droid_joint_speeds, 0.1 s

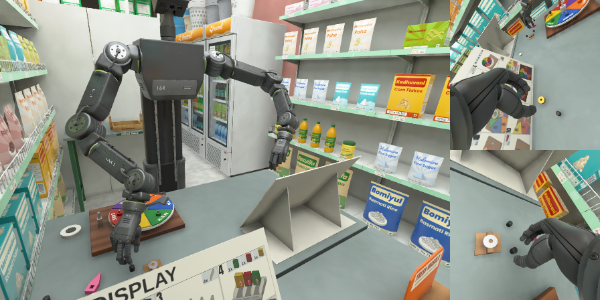R joints 27 31 -51 72 2 -63 86, 538 -282 49, 0 0 -100, 77 -64 0, 31, tips 12 17 105, 20 61 106, 6 61 106, -9 34 55, -18 33 50. L joints 51 72 -85 95 112 -33 -61, 439 320 169, 0 0 -100, -50 86 0, 31, tips 12 -18 105, 20 -60 105, 5 -61 105, -8 -33 55, -18 -33 50. Torso joints 937. Base. Camera 1103 -332 540, -81 49 -32, 51 86 3

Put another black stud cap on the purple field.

[0.04, -0.15, -0.03, -0.43, -0.07, 0.29, 0.02, 0.70, 0.002, 0.044, 0.003, 0.000, -0.070, 0.000, -0.010, -0.060, 0.000, 0.000, 0.000, 0.000, 0.000, 0.000, 0.000, 0.00, 0.00, 0.00, 0.00, 0.00, 0.00, 0.00, 0.61, 0.000, 0.000, 0.000, 0.000, 0.000, 0.000, 0.000, 0.000, 0.000, 0.000, 0.000, 0.000, 0.000, 0.000, 0.000, 0.000, 0.000, 0.000, 0.00]
